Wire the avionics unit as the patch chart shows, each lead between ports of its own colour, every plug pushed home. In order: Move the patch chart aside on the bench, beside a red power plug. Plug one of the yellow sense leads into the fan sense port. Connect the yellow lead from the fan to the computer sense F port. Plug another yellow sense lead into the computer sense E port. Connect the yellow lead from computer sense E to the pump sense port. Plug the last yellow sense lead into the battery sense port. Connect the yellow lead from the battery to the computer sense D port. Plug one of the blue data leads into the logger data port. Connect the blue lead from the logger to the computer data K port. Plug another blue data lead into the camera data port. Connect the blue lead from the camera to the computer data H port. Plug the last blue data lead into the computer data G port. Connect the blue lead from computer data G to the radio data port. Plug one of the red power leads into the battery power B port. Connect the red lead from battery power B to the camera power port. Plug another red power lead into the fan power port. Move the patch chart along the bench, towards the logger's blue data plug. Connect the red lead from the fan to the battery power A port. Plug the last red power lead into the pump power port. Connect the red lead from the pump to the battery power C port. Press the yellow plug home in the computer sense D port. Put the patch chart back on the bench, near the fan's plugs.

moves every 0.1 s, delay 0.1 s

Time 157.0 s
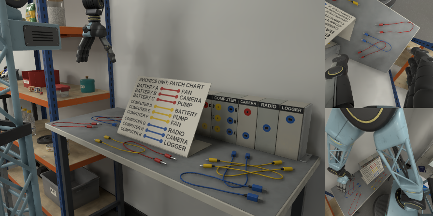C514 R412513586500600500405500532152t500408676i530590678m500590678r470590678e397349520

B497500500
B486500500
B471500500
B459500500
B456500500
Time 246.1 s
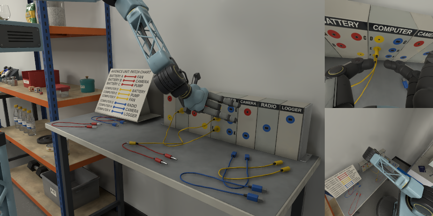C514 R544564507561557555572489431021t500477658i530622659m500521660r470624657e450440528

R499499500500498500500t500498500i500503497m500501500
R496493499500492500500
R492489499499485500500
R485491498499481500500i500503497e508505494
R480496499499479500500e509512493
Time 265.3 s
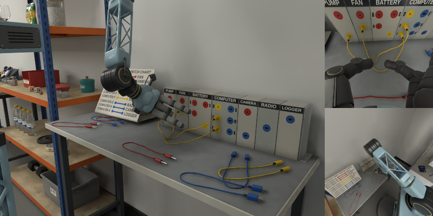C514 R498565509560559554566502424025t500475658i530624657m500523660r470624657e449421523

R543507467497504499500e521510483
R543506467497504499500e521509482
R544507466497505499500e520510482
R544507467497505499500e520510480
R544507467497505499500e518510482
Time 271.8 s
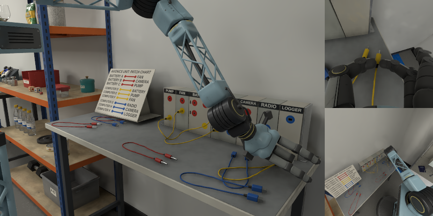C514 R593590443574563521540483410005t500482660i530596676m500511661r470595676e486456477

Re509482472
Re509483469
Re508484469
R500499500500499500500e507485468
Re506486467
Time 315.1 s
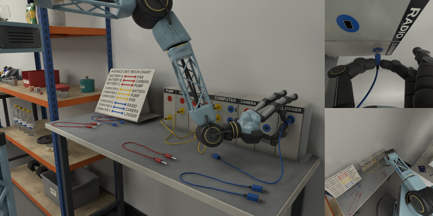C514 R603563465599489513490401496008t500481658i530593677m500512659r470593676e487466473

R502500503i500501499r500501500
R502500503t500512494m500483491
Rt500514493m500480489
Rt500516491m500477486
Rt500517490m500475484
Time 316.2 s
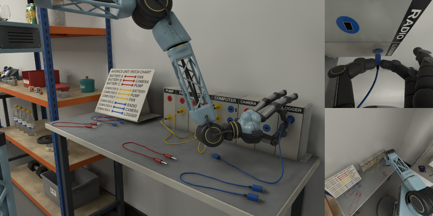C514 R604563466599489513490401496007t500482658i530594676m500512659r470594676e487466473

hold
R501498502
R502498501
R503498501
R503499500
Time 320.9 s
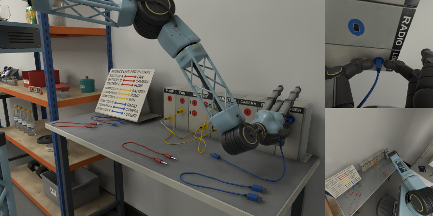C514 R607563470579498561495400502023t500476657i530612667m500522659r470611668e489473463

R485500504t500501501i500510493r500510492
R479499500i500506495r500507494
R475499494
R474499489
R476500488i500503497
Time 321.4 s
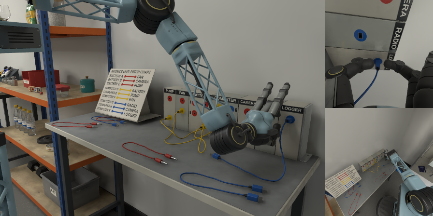C514 R597563469580498561495400503022t500477658i530622659m500521660r470624658e489469466

R485500492
Ri500504496
hold
Ri500504496
hold
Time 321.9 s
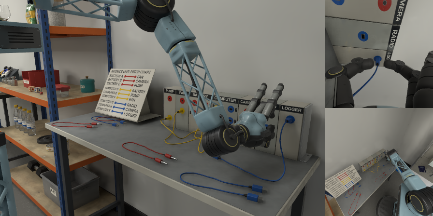C514 R592563467579498561495400503022t500477658i530622660m500521660r470624657e489468467

hold
R492491492t500499500m500501500
R484483484499499502500
R478481480502497504500
R477485482505495507500t500499500
R478493487508493511500
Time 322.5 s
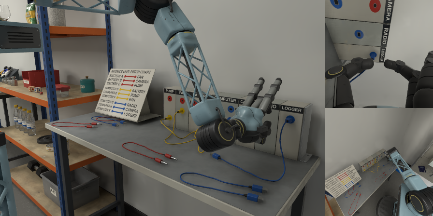C514 R585557461578500563499400501023t500476658i530622660m500522660r470624657e490461467

R479497492509491513500
R479503497509490514500
R480506498508490515500
R481507500506490516500
R481507501505489516500
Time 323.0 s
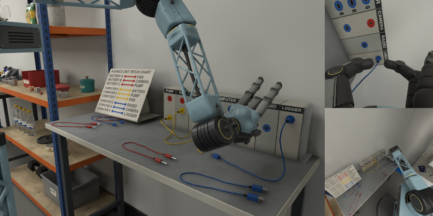C514 R575558458567507573524404488024t500475658i530622660m500522660r470624657e491457461

R482508502503489517500
R483509502502490517500
R483509502501490517500
R484509502500490516500
R490506501500493510500
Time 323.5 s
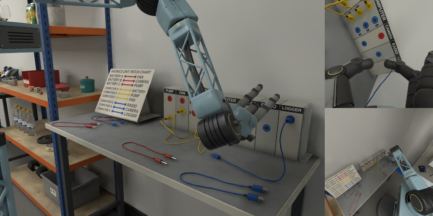C514 R565562459549521584553416490024t500475658i530622660m500522660r470624657e492456460

hold
hold
hold
R499492490e501497500
R497485481500500501500
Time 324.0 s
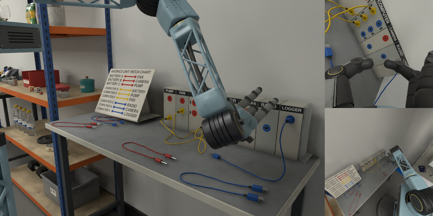C514 R563563459544524586558419492024t500475658i530622660m500522660r470624657e492456459

R494485475500498503500
R491491478499496507500
R490503489498493511500e503492482
R491512502497491513500e502497488
R493518508496490514500e501507497
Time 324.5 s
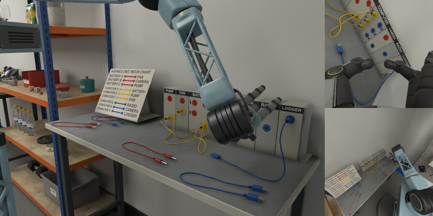C514 R559560451536530588567426498024t500475658i530622660m500522660r470624657e493452454

R493519512495489515500
R494518513494489514500
R494518511493490513500
R495517511492490513500
R495517512492490513500
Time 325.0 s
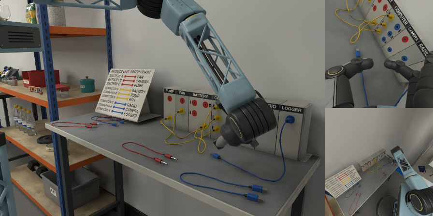C514 R556570456510544589582446518024t500475658i530622660m500522660r470624657e492458455

R495518512491489512500
R495518510491489511500
R496517510490489510500
R496518510490489510500
R498519508489489509500
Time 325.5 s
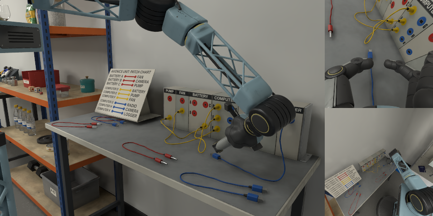C514 R553579461485556581586467539024t500475658i530622660m500522660r470624657e491467459

R499518505490490508500
R499512503493494505500
hold
hold
hold
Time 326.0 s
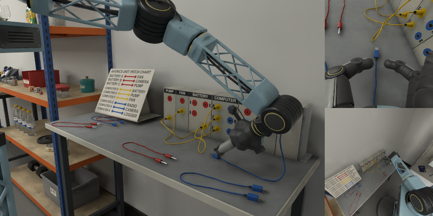C514 R552586463467564570582483554024t500475658i530622660m500522660r470624657e490476459

hold
hold
R500499500
R501499499
hold
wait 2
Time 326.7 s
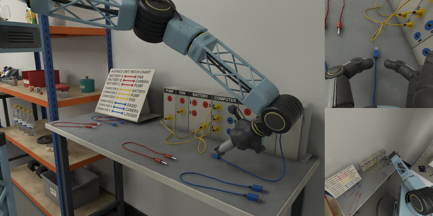C514 R552586463468564570582483554024t500475658i530622660m500522660r470624657e490476459

R492506511
R486513521
R486520521
R491523512500500500500
R495522504
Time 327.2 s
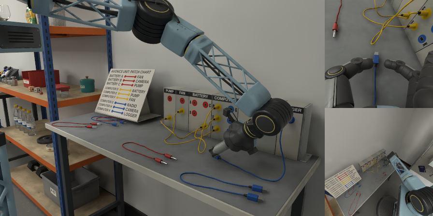C514 R548590470468564570582483554024t500475658i530622660m500522660r470624657e488477464

R498517502
R500509501
hold
hold
Rt500502500i500503497m500498500
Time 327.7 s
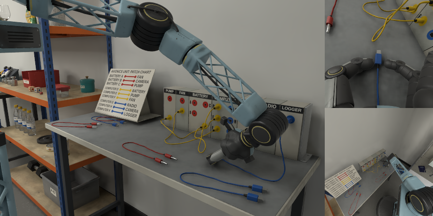C514 R547597470467563570583483554023t500476658i530622660m500522660r470624657e488482463

Rt500505500m500495499
Rm500495500
Rt500504500m500495500
Rt500504500m500495500
Rm500495500
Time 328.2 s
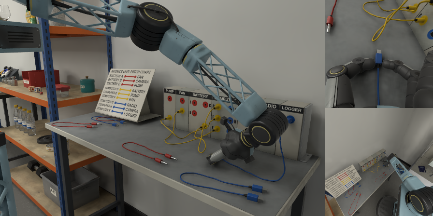C514 R547597470467564570583483554015t500479658i530621660m500517660r470624657e488482463

Rt500499500m500499500
Rt500506496i500502498m500488493r500497503
Rt500514491i500498501m500477484r500493506
Rt500520487i500495504m500470477r500493506
R499501501i500494505m500471479r500492506
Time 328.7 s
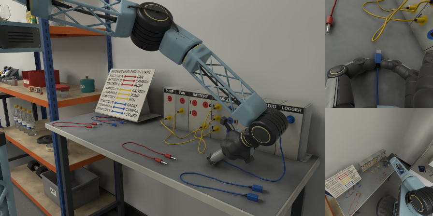C514 R547597470468564570583483554010t500481657i530617664m500514659r470620661e488482463

R499499501t500521487i500495503m500470479r500492506
R500496500i500496502r500492506
R501491499t500519489i500496502m500471481r500492505
R501487497t500516491i500492505m500475485r500492505
R503484496t500512493i500492505m500480489r500492505
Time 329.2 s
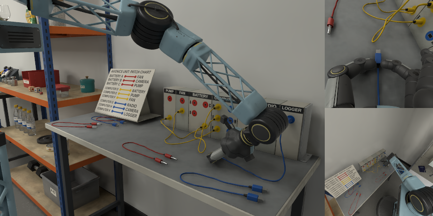C514 R547595470468563570583483554009t500482658i530608669m500514660r470608670e488481463

R504483495t500509495i500492505m500485492r500492505
R502488495i500494503r500493504
Ri500497501r500497501
hold
Ri500498501r500499500
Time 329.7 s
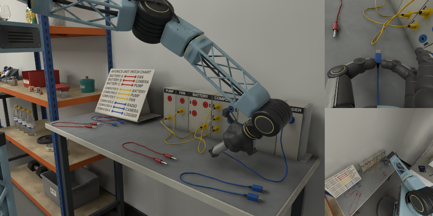C514 R548590468468563570583483554009t500481658i530598675m500514660r470598675e488477464

R500499498i500497501r500497501
R495494489
R490489477
R485482466i500499500r500498501
R482479463500501500500t500512493m500482490
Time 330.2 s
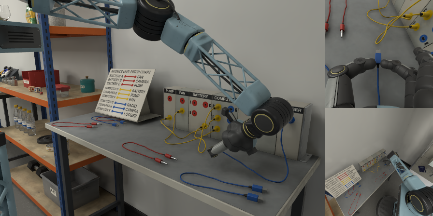C514 R546587462468564570583482553009t500481658i530595676m500514660r470596676e489474464

R485477477500505501500t500514491m500479487r500499500
R488479496500510502500t500516490m500476484
R494485511500514502500t500518489m500473482
R498491516499517502500m500474482e495479521
R500495517499518502500t500514491i500498501m500478486r500498501e494481521
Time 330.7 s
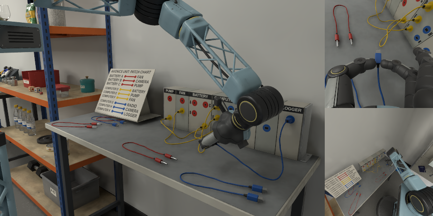C514 R540577457479563575591483539009t500482658i530594676m500514660r470594676e489462467

R501495517499518502500t500515490i500499501m500476485r500499501e494482520
R501496518500519502500t500517488m500473482
R502497518500519502500t500519487i500501500m500471479
R501497518500519502500t500520486m500469478r500501500
R501497518500519501500
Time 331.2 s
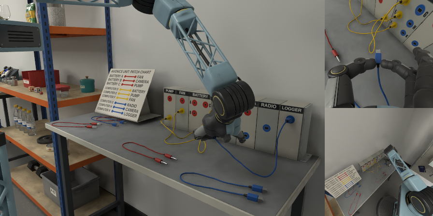C514 R542575466503564577599487506009t500482658i530594677m500514660r470594677e486453477

R501498518500519501500
R502498518500519502500
R503498518500519502500
R503498518500519501500
R502500518500518501500e488485520
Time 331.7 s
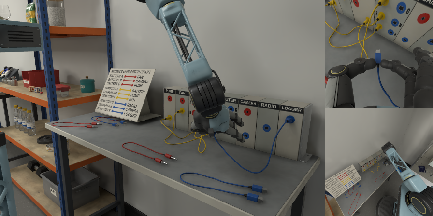C514 R543574475527564572596490472009t500482658i530594677m500514660r470595677e482442485

R503500518500519501500e487487521
R504501519500519501500e487487520
R505500519500519501500e487487519
R505503518501519502500
R506504518501519501500
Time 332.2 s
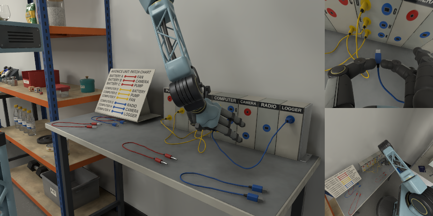C514 R546575484548564560581493442009t500482658i530594677m500514660r470595677e476435495

R510508522500516501500
R514512526500512501500
R519516528500507500500e493513514
R521519527e496520511
R519519523t500522486m500467476r500500499
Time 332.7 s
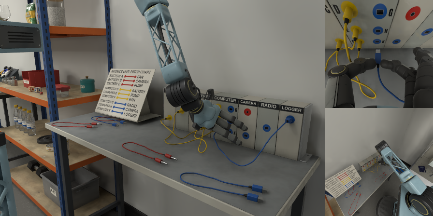C514 R553581496559564549567495426009t500482658i530594677m500514660r470595677e472435502

R516514517
R508508509
hold
R500499501t500519488i500498500m500470480r500498501
Rt500516490i500495502m500475484r500494503
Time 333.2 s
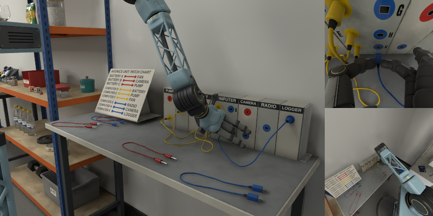C514 R558586502559564549567495426008t500482658i530594677m500514660r470595676e472441504

Rt500513493i500494502m500480488r500493503
Rt500511494i500498501m500482490r500497501
Ri500502499r500502499
R501500500
R503502501i500504498r500504499
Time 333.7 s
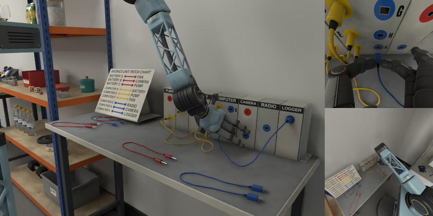C514 R558586502559564549567495426008t500482659i530590678m500513661r470590678e472441504

R504502502
R504501503
R503500503
R502500503
R503500503t500514492i500501500m500479487r500501499
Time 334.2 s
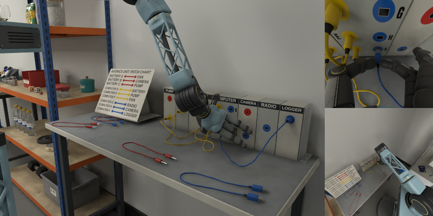C514 R560586503559564549567495426008t500482659i530594676m500513661r470593677e472441503

R503500503t500516491m500476485
R503500503t500518489m500473482
Rt500520487m500471479
Rt500521486m500468476
Rt500522485m500467475
hold
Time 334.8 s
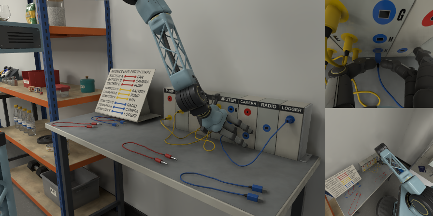C514 R561586504559564549567495426008t500482659i530595676m500513661r470594676e472442503

hold
R502500502504499496500
R502501502509498491500e506520494
R502501501512496488500
R503500502513496486500
R503500503514496486500
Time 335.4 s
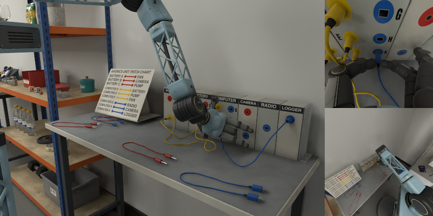C514 R562586504564551558570495429008t500482659i530595676m500513661r470594676e474448501

R503501503515496486500e510537482
R505500505511497490500
R506500507
R507499509
R508499511501500498500
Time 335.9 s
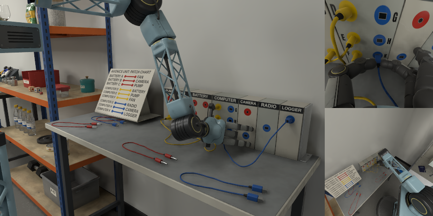C514 R562586504567531568572495431008t500482658i530595676m500514661r470594676e478461494

R508499510
R509499511
R509499511
R509500511
hold
hold
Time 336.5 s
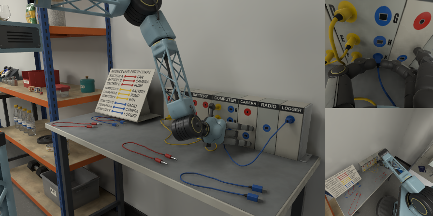C514 R563586505567530568572495431009t500482658i530595676m500514660r470594676e479462494

R505499506
R501499502t500522486m500467476
R500500501t500516490i500508496m500475483r500508496
Rt500505496i500519489m500493494r500517491
Rt500496500i500522486m500506499r500525485
Rt500494500i500516489m500508500r500517489
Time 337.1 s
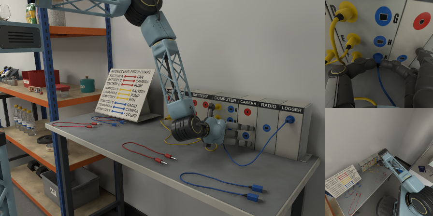C514 R563586505568529568572495431008t500482658i530603672m500513660r470602672e479462494

Ri500512491m500509501r500513489
R500500500t500495500m500505501
Rt500496500i500506495m500501500
R499499499499500501500m500499500
R495494495496500504500
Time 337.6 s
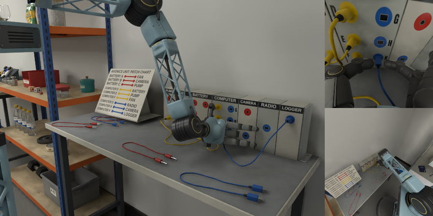C514 R563586506567529568572495431022t500476657i530623658m500522660r470623657e479462494

R491488491492500508500e494472513
R488484488490501510500t500501500
R487484488489501510500t500502500
R488483487489501510500
R489484487489501510500
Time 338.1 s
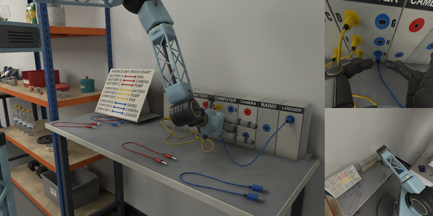C514 R558581501563545563572495431023t500475658i530625657m500521660r470624657e476448499

R492489491
R497496497497500503500
hold
hold
hold
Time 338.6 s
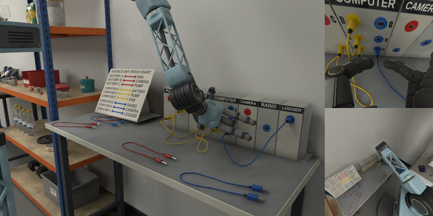C514 R556577497559557557572495431021t500476658i530625657m500521660r470624657e473438501

R499499500
R499499500
R498499500
hold
hold
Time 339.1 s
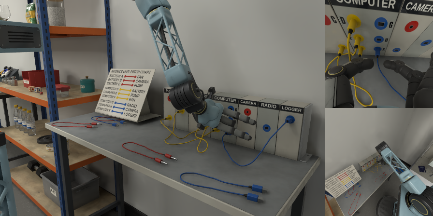C514 R555576497559557557572495431021t500476658i530625657m500521660r470624657e473438501

hold
R487494497t500499500m500502500e495495506
R473488495
R461482493m500501500
R455479491e488477510
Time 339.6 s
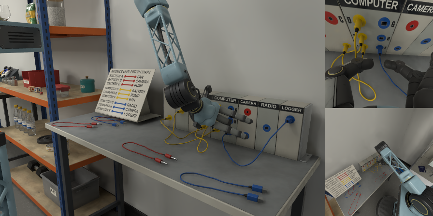C514 R550574496559557557572495431023t500476658i530625657m500522660r470624657e471435503

R452478487
R452479483
R459482473e499487497
R469488462500501500500
R485496458499507500500
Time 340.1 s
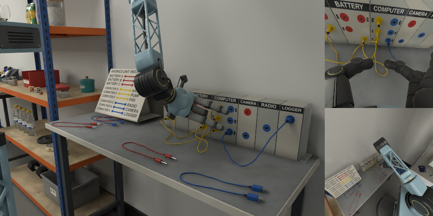C514 R526564488559557556571494430024t500475658i530625657m500522660r470624657e467425506

R498502458499514500500e509502488
R508507461499518500500e508504490
R513509463498519500500e506504493
R516510464497520500500e504503496
R517510465497521500500e503503497
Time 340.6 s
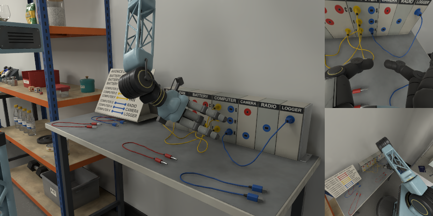C514 R526565467571558540554493416024t500475658i530625657m500522660r470624657e471426500

R518511468497521501500e502504497
R520512468497520501500e502504498
R521512468497520501500e502505498
R521512468497521501500e501505501
R521512469497521501500e501506501
